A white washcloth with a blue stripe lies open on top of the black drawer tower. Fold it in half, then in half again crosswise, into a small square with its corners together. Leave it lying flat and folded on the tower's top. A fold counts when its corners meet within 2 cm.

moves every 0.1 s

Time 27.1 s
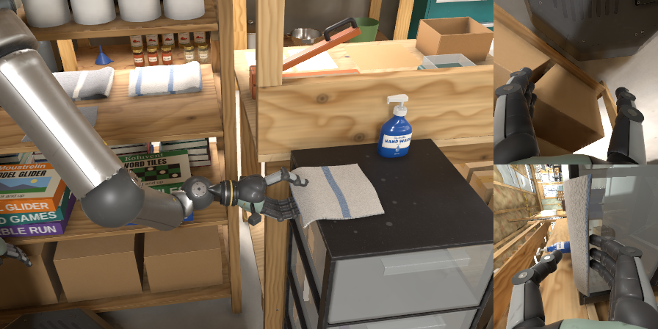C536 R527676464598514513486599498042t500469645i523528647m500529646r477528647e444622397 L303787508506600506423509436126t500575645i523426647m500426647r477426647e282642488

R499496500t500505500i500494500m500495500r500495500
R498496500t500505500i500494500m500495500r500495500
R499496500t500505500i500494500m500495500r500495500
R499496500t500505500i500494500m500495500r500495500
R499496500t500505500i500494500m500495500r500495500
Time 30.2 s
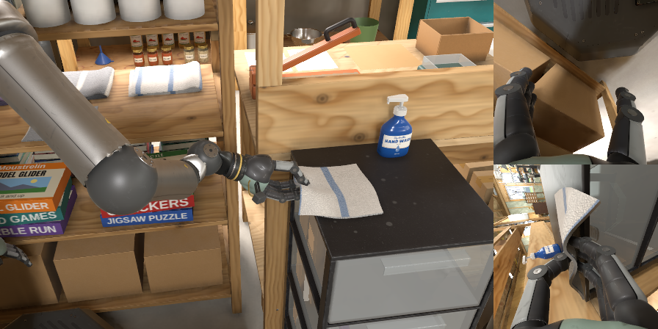C536 R527669464588546512455589495003t500489646i523498646m500510649r477501646e453605385 L304787508506600506423509436126t500575645i523426647m500426647r477426647e282642488

R500486502498500517500e498480479
R500485503498499515500e487500484
R501484502497499514500e475524493
R503485500497500515500e466547508
R506485498498500515500e464559530
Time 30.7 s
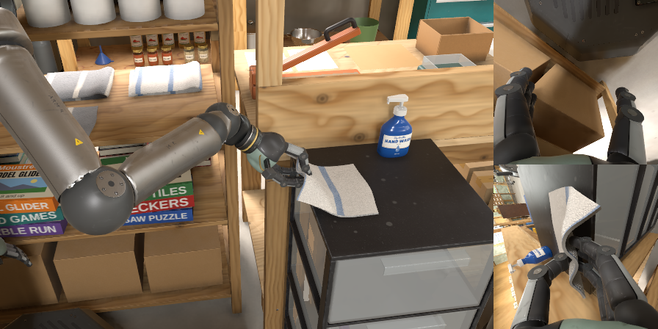C536 R529662465573568510433573491003t500490646i523498646m500511649r477501646e445610380 L303787508506600506423509436126t500575645i523426647m500426647r477426647e282642488

R508485498498500516500e468565558
R510487499497500517500e479559586
R513490502497500517500e496538602
R516491505497500517500e514513603
R521492507497499517500e527490583
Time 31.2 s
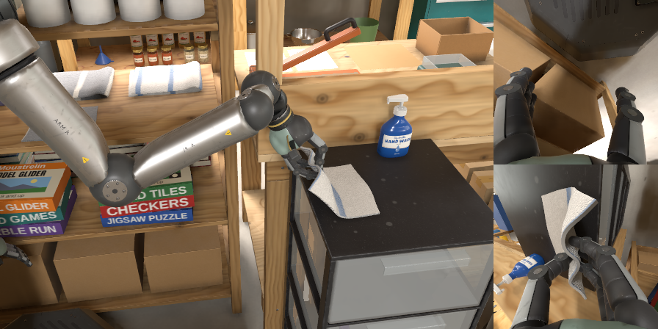C536 R536657465549587507414549489003t500490646i523498646m500511649r477501647e438633423 L304787508506600506423509436126t500575645i523426647m500426647r477426647e282642488

R525493507498499515500e533476557
R517494505498500510500e525480528 L499499500501500500500
L499499499
hold
hold
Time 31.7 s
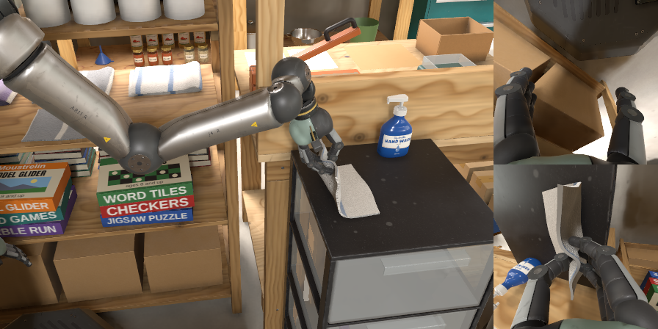C536 R542656466538593505408538488003t500491645i523498646m500511649r477501647e447627439 L303787508506600507423509436126t500575645i523426647m500426647r477426647e282642487

hold
hold
hold
R500499499
hold
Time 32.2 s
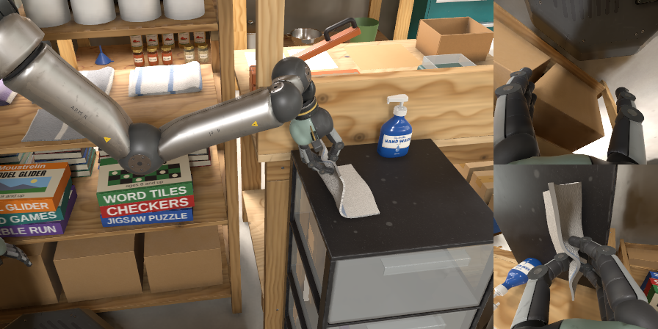C536 R542656466538592505408538488003t500491645i523498646m500511649r477501647e447626438 L303787508506600507423509436126t500575645i523426647m500426647r477426647e282642487

L499500500
hold
hold
hold
hold
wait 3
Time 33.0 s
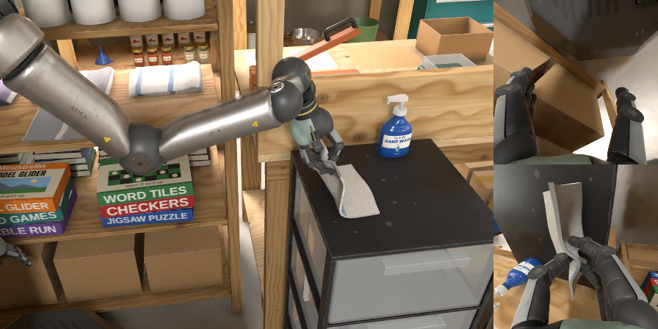C536 R542656466538592505408538488003t500491645i523498646m500511649r477501647e448626438 L303787508506600507423509437126t500575645i523426647m500426647r477426647e282642487

R503504501500498503500
R508510503500497505500
R510513504
R509513504
R507511505500499500500
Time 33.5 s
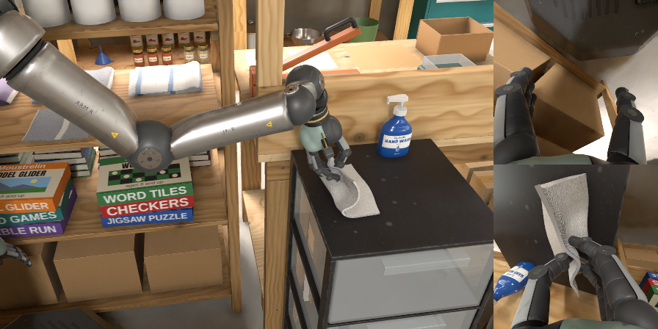C536 R547662468533594506407534485003t500491645i523498646m500511649r477501647e453622434 L303787508506600507423509437126t500575645i523426647m500426647r477426647e282642487

R504509505
R501505503
hold
hold
hold
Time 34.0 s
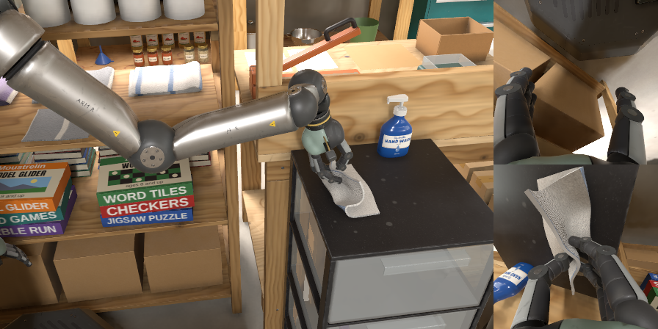C536 R548665470533594506407534484003t500491645i523498646m500511649r477501647e454621432 L303787508506600507423509437126t500575645i523426647m500426647r477426647e282642487

hold
hold
R498498500
hold
R498499500
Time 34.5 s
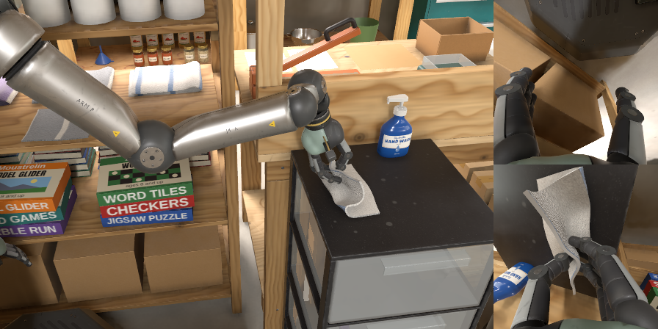C536 R548665470533594506407534484003t500491645i523498646m500511649r477501647e454621432 L303787508506600507423509436126t500575645i523426647m500426647r477426647e282642487

R498499500
hold
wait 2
R499497499500507500500
R499496499500513500500
R499497499500509499500
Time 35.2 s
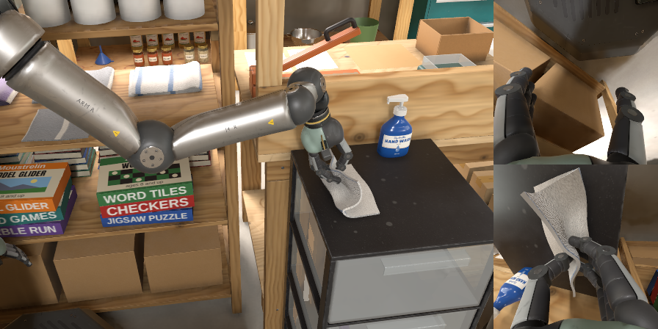C536 R548664469533594502406534495003t500491645i523498646m500511649r477501647e454622433 L303787508506600507423509436126t500575645i523426647m500426647r477426647e282642487

hold
hold
R498498500500500500500
hold
hold
hold
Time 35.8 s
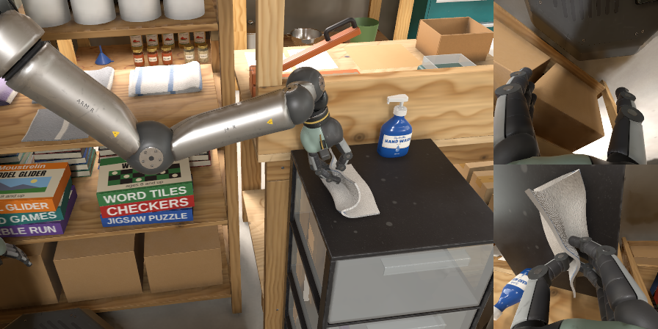C536 R548664469534594502406534496003t500491645i523498646m500511649r477501647e453622433 L303787508506600507423509436126t500575645i523426647m500426647r477426647e282642487

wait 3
Rt500509496i500500499m500490496r500498498
Rt500501498i500508500m500497497r500506500
Rt500493499i500515500m500503497r500512500
Rt500491500i500516501m500504498r500513500
Rt500490500i500513500m500505498r500511500
Rt500495500i500506500m500503500r500506500
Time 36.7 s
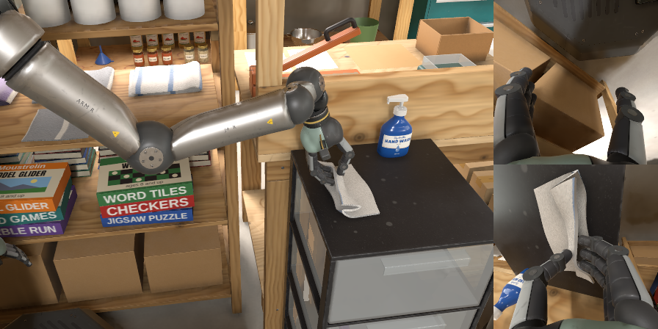C536 R548664469534594502406534496013t500484645i523514647m500515647r477514647e453622433 L303787508506600507423509436126t500575645i523426647m500426647r477426647e282642487

Rt500498500r500502500
hold
hold
hold
R497491499t500498500i500502500m500502500r500502500
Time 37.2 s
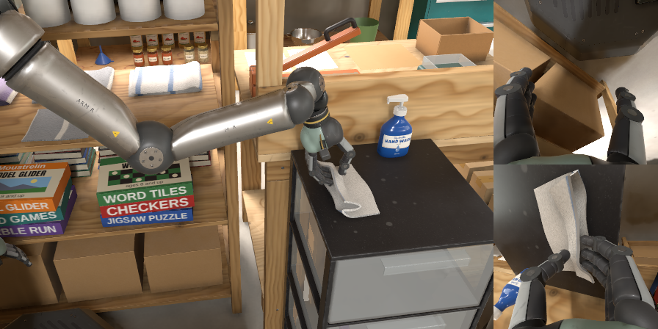C536 R548664469534594502406534496017t500482645i523516646m500516647r477516647e453622433 L303787508506600507423509436126t500575645i523426647m500426647r477426647e282642487

R494482499500500499500t500495500i500506500m500506500r500506500
R494476500500500497500t500491500i500509500m500509500r500509500
R495476500500498496500t500489500i500511500m500511500r500511500
R501482497500492496500t500490500i500509500m500509500r500509500
R506490495500486496500i500506500
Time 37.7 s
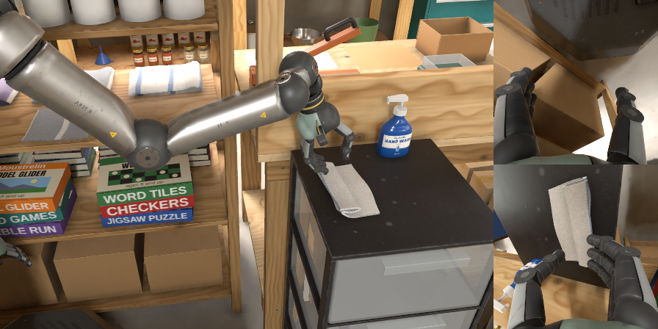C536 R546654469539592504408539491037t500472645i523527646m500527647r477527647e452623437 L303787508506600507423509436126t500575645i523426647m500426647r477426647e282642487

R509495494501483496500
R509497494501482496500
R509497494501482496500
R509498495502483496500e506494487
R509500495502483496500
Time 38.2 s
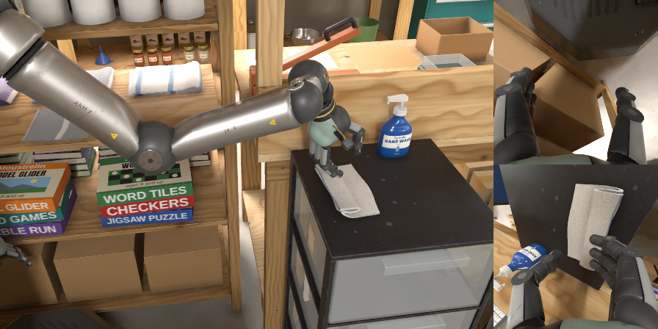C536 R552653466542589519419546463044t500468645i523530646m500530647r477530647e455620430 L303787508506600507423509436126t500575645i523426647m500426647r477426647e282642488

R510503494503483495500
R511508494503483495500
R512512494504483496500
R512515495504483496500
R511517496504485495500
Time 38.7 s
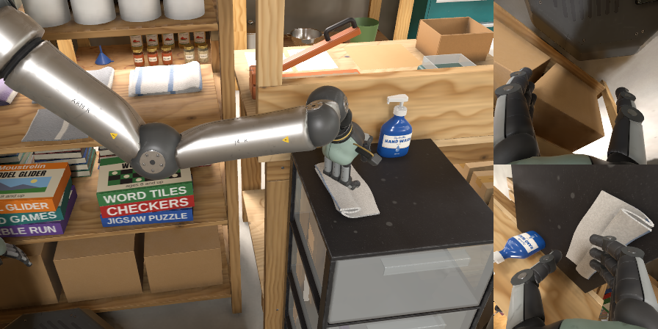C536 R559658464539584537438554443044t500468645i523530646m500530647r477530647e459615420 L303787508506600507423509436126t500575645i523426647m500426647r477426647e282642488

R506511497503491497500
hold
hold
hold
R501495503499508500500
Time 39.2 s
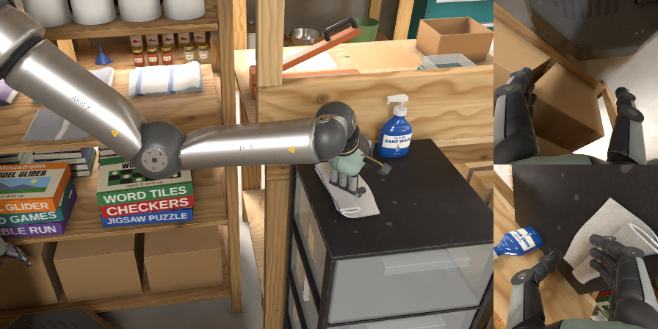C536 R561661463538582542445557439044t500468645i523530646m500530647r477530647e460614418 L303787508506600507423509436126t500575645i523426647m500426647r477426647e282642488

R504493506498516502500
R505493509497518503500
R507494509497518503500
R508497508497518504500
R508500507497518505500
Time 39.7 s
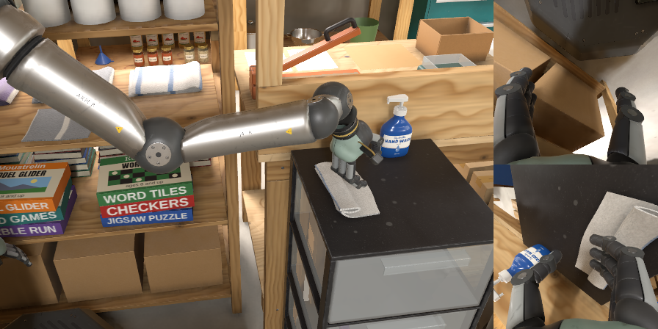C536 R564659467544586527427552455044t500468645i523530646m500530647r477530647e460614424 L303787508506600507423509437126t500575645i523426647m500426647r477426647e282642488

R509502507497518505500
R510503507497517506500
R509507506498516505500
R507511504499515503500
R503514502499510501500
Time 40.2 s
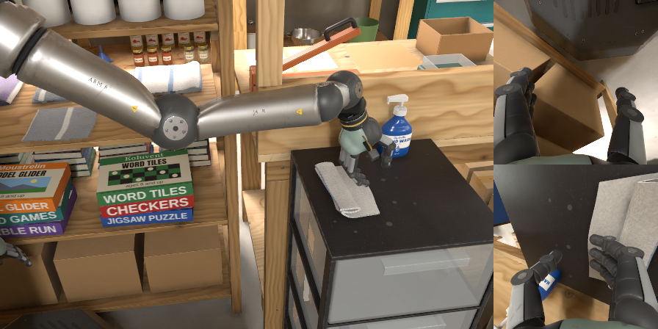C536 R570664470540591509411541482044t500468645i523530646m500530647r477530647e466608432 L303787508506600507423509436126t500575645i523426647m500426647r477426647e282642488

R500513500
R499507499500501499500
hold
R498499500
R498499500500500500500
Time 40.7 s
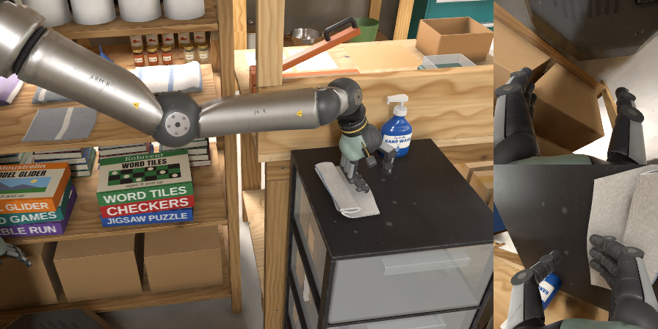C536 R571668470541591507410541485044t500468645i523530646m500530647r477530647e466608433 L303787508506600507423509436126t500575645i523426647m500426647r477426647e282642488

R498499500
R496500500500500501500
R493502500
R490503499
R487503499
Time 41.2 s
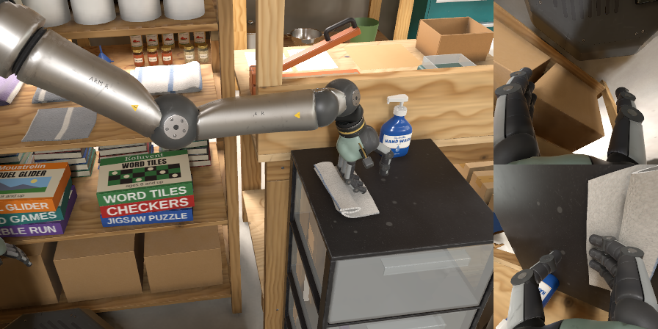C536 R569668470540591507410540485043t500468645i523529646m500529646r477529646e465609432 L303787508506600507423509436126t500575645i523426647m500426647r477426647e282642488

R485503498m500502500
R483502498i500502501r500502501
R481502498500501500500i500503501r500503501
R479503498i500504501m500504501r500504501
R475503497500501501500
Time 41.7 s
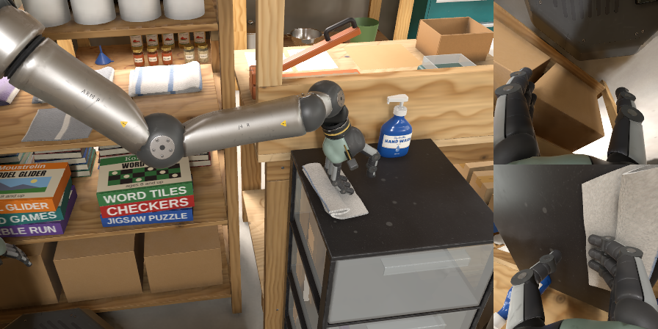C536 R561669469541591506410541486042t500468645i523528646m500528646r477528646e458617429 L303787508506600507423509436126t500575645i523426647m500426647r477426647e282642488

R473503497500501501500i500505501r500505501
R474503497m500505501
R475503497i500506501r500505501
R477503497499501500500m500505501r500506501
R479503497i500506501m500505501
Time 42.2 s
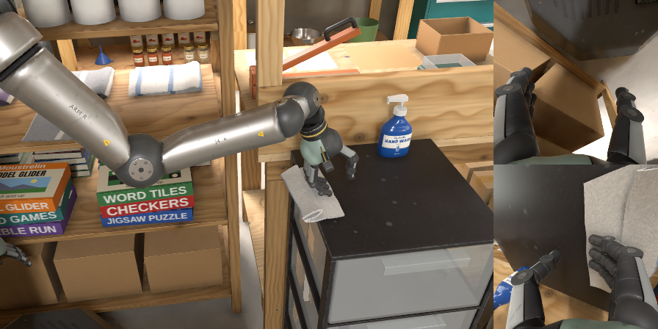C536 R548669467540591506410541488043t500468645i523529646m500529646r477528646e449626427 L303787508506600507423509437126t500575645i523426647m500426647r477426647e282642488

R481503498m500505501r500506501
R483503498500500501500i500506501m500506501
R489504498r500506501
R494504499
hold
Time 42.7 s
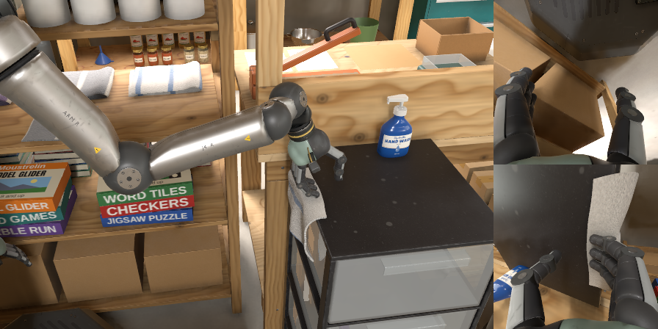C536 R542668466540591505409540488044t500468645i523530646m500530646r477529646e444630427 L303787508506600507423509436126t500575645i523426647m500426647r477426647e282642488

R498504500500500500500
Rm500505502r500506501
Ri500506502
hold
Rm500505501
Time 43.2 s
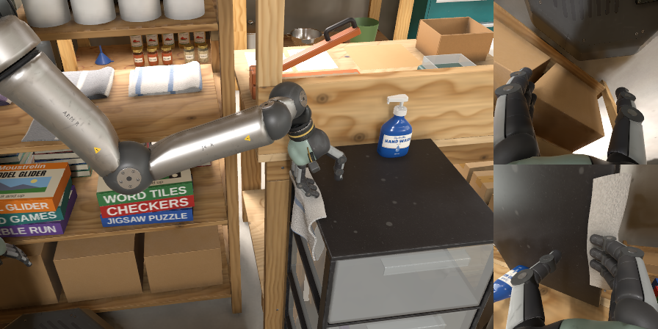C536 R542668466540591505409540489044t500468645i523530647m500530647r477530647e444630427 L303787508506600507423509437126t500575645i523426647m500426647r477426647e282642488

hold
Ri500505501
hold
hold
hold
